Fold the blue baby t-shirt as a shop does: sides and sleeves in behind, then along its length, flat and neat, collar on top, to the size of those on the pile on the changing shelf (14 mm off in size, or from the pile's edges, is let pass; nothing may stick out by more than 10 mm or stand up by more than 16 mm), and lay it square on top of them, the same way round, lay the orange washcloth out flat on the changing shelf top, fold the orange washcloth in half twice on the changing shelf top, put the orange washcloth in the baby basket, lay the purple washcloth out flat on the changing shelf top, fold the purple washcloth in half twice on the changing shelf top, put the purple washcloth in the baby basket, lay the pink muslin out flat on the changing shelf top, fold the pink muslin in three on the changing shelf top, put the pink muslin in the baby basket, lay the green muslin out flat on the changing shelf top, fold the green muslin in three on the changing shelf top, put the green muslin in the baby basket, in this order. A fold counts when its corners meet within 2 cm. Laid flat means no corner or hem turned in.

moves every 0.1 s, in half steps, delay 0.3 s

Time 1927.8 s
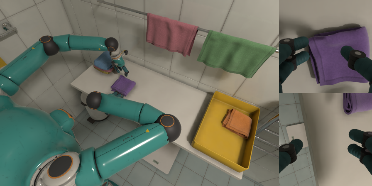C552 R472679366519586547550450571061t500461646i512539647m488539647e526621298 L474681432513598515572501431043t500530645i512470647m488470647e395617409

Rt500499500m500501500 L507530505t500501501m500501500
L500534503t500498500i500503500m500503500
L499540498t500502500i500501500m500501500
L500542497
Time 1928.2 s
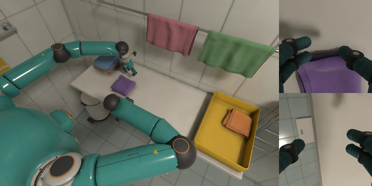C552 R481680360513591540550459576059t500461645i512537647m488537647e529619287 L483685434511597522572507431037t500526645i512473646m488473646e404620403

L498542497i500499500
L499528498
hold
hold
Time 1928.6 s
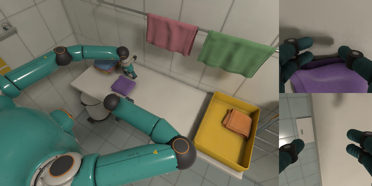C552 R481680360513591540550459576060t500461645i512538647m488538647e529619287 L483693434511597522572507431035t500527645i512475646m488475646e404625403

hold
L494500489
L488500482
L485500478500498500500
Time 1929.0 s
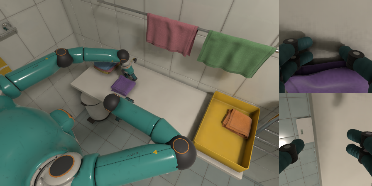C552 R481680360513591540550459576060t500461645i512538647m488538647e529619287 L483697434511597522572507431036t500528645i512474646m488475646e404627403

L486500476
L486500476t500497500i500503500m500503500
L486500476t500494499i500505499m500505499
L487500477t500493499i500506499m500506499
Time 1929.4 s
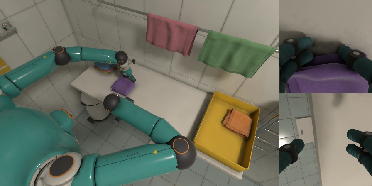C552 R481680360513591540550459576060t500461645i512538647m488538647e529619287 L480697430511597523573507432036t500528645i512474646m488475646e401625406

L486500476
L484500477t500498500i500502500m500502500
L484500477
L486500476t500501501
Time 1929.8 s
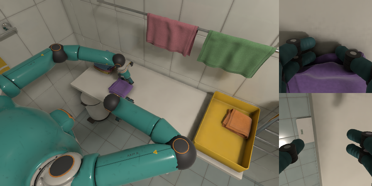C552 R481680360513591540550459576060t500461645i512538647m488538647e529619287 L477697424511597523573507432025t500521644i512479645m488480646e397623408

L486500476i500500501
L486500476500498500500t500501501m500500501
L487500477
L485500478
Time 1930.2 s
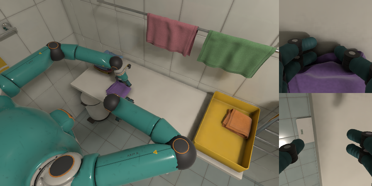C552 R481680360513591540550459576060t500461645i512538647m488538647e529619287 L474697420511597523573508432024t500521645i512480646m488480646e395622410

L486500476m500501500
L486500476
L486500476
L487500477
